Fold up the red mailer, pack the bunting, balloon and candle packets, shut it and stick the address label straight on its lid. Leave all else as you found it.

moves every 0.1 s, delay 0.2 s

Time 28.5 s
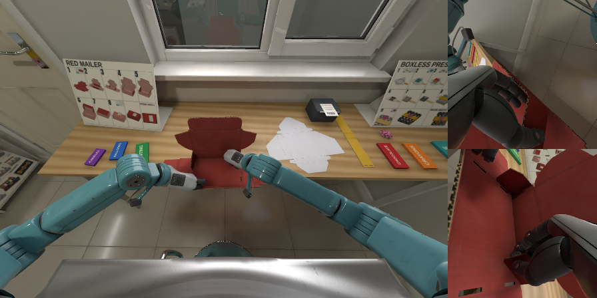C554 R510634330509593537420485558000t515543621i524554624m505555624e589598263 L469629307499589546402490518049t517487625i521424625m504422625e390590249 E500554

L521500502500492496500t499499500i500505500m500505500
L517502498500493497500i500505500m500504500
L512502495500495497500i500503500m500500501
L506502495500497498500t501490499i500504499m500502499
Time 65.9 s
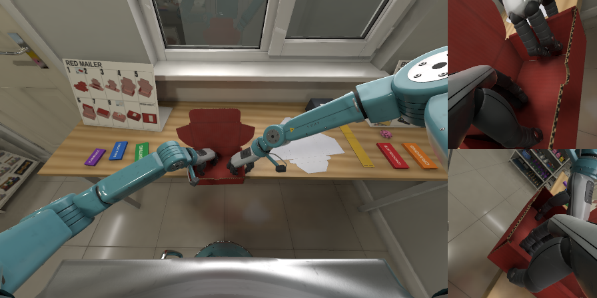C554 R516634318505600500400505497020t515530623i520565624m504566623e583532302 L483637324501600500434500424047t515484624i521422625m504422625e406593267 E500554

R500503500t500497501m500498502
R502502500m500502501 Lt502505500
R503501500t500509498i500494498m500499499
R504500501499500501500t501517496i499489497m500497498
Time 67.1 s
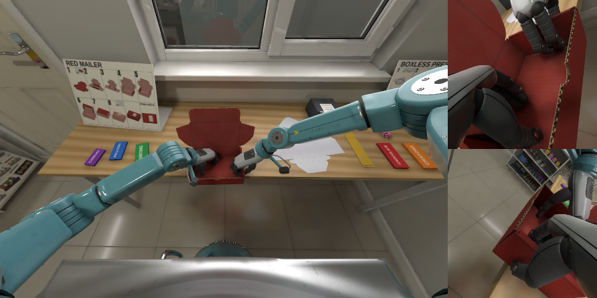C554 R518636319501600500400501497005t516540621i521559623m504561623e588538301 L483637325501600500435501424046t515484625i522422625m504423625e406593267 E500554

Rt501519492i499486495m500494499 Lm500499500
R499502502t501520491m500494498 Lt501504500
Ri499485494
Rt500514495i500490497m501496499 L498506497i499501500m500499500
Rt499510497i500493498m501497499 L498496497
Rt499506499i500495499m500498500 L498487498500501500500t500499500m500501500
Rt499504499i500496499m500499499 L498478501501503499500t500492500i500504500m500502500
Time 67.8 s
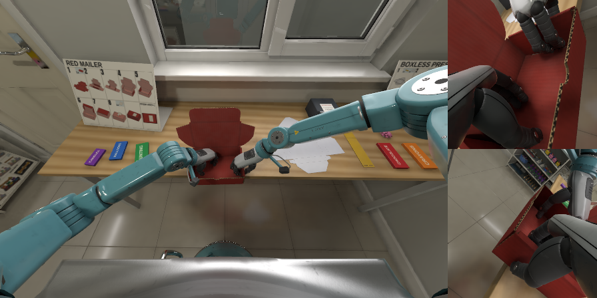C554 R518635319500600500400500497004t516540622i520559624m504559623e588538301 L483637324501600500435500424047t515484624i521422625m504422625e406593267 E500554

Rt499503499i500498499 L499476503503509497500i500503500
Rt499502499m500500499 L501476505505518495500t499497500i500504500m500504500
Rt498501500i500499500 L502475507506528492500t499496500i500505500m500505500
Rm500499500 L501475509506536489500t499496500i500505500
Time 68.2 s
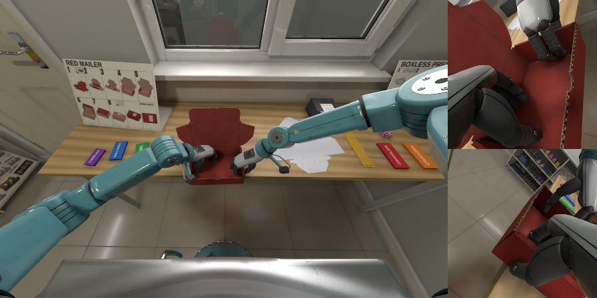C554 R518635319500600500400500497006t516539623i521559624m504560624e588538300 L483629324502600501430503428041t516481624i521425625m504424625e403590268 E500554

Rt499501500 L500478510505533489500i500505500m500505500
Rm500499501 L500487507503518492500t500496500i500504500m500505500
L501496502501506497500t500499500i501500500m500501500
L500501500t500496499i500503499m500501500
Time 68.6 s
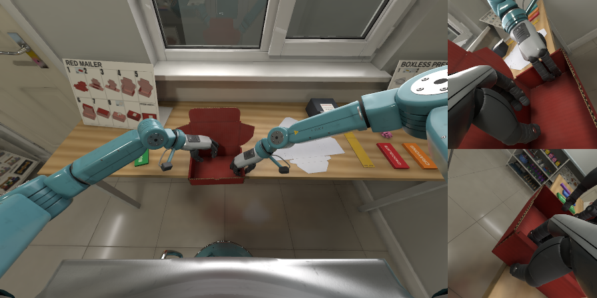C554 R518636319501600500400501497007t515538623i521560625m504560623e588538300 L484619327517598506408518467032t515477625i521431625m504429625e398581273 E500554

Lt500499500i500501500m500501500
L501501501500500499500t500497500i500502500m500501500
L510496505501510493500i500502500m500503500
Rt501502500 L523490512502521485500t500494500i500504500m500506500
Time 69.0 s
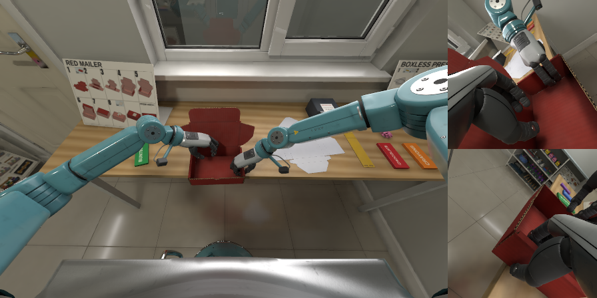C554 R518636319501600500400501497007t515538623i521560625m504560624e588538300 L484618328520598506406521472026t515474624i521433625m504431625e398580274 E500554

L540491512503518486500i500504500m500510500
L553498505502508493500i500504500m500505500
L556506499t500496500i500504500m500505500
L550509500t500496500i500504500m500504500
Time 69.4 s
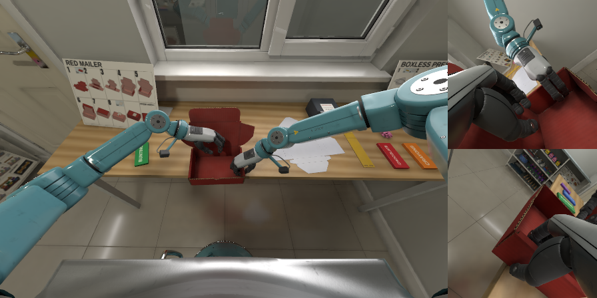C554 R518636319501600500400501497007t515538623i521560625m504560624e588538300 L494615332536593502407536492017t515469624i521437625m504437625e406582279 E500554

Rm500498500 L535511500t500496500i500504500
L520511500i500501500m500501500
Rm500498499 L508508500t501491497i500506498m500503498
Ri500498500 Lt499500500i500501500m500501500
